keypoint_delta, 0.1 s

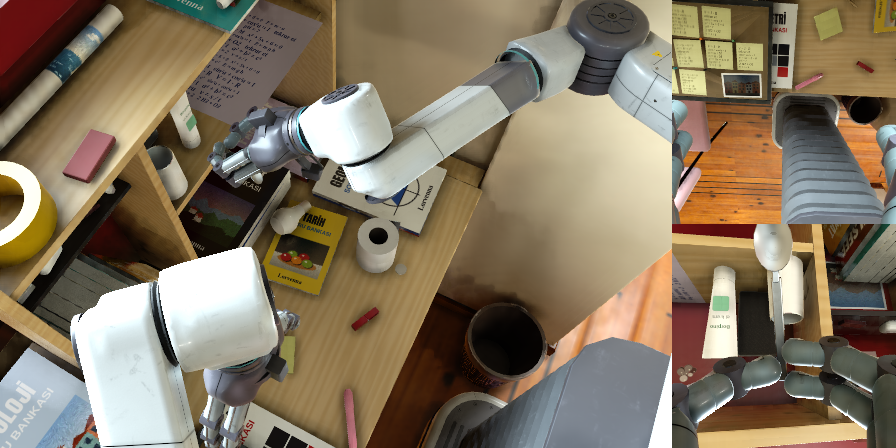R -151 692 477, -75 61 25, -30 1 -95, 0, tips 0 -10 129, 12 7 131, -12 7 130. L -77 642 143, 0 100 0, 45 0 89, 126, tips 0 75 145, 12 -74 147, -12 -74 147. Camera 1192, 1 89 46, 100 -1 0

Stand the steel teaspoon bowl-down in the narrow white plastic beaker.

R491484516485490479491490487t500503498i500497499m500499499 L500500500
